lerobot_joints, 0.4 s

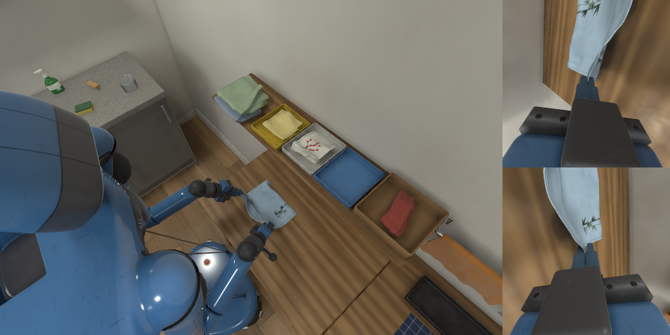R joints -15 -25 129 5 -58 -82, 423 -103 90, 68 27 -68, 71 0 70, 6. L joints -13 -26 130 6 -58 -83, 422 115 89, 68 -25 -68, -71 -1 -71, 2. Torso joints 658. Base. Camera 205 -392 1138, 28 47 -84, 78 -62 -9
{"right_j1.pos": -15.4, "right_j2.pos": -24.6, "right_j3.pos": 129.5, "right_j4.pos": 5.3, "right_j5.pos": -58.4, "right_j6.pos": -82.1, "right_grip.pos": 6, "left_j1.pos": -13.2, "left_j2.pos": -25.5, "left_j3.pos": 129.9, "left_j4.pos": 6.0, "left_j5.pos": -58.0, "left_j6.pos": -83.5, "left_grip.pos": 2, "t1.pos": 658.3, "forward.pos": 0.0, "left.pos": 0.0, "turn_left.pos": 0.0}

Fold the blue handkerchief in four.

{"right_j1.pos": -18.6, "right_j2.pos": -31.0, "right_j3.pos": 127.6, "right_j4.pos": 3.0, "right_j5.pos": -51.0, "right_j6.pos": -78.9, "right_grip.pos": 2, "left_j1.pos": -16.8, "left_j2.pos": -31.8, "left_j3.pos": 127.8, "left_j4.pos": 3.3, "left_j5.pos": -50.2, "left_j6.pos": -79.8, "left_grip.pos": 1, "t1.pos": 658.3, "forward.pos": 0.0, "left.pos": -0.1, "turn_left.pos": 0.0}
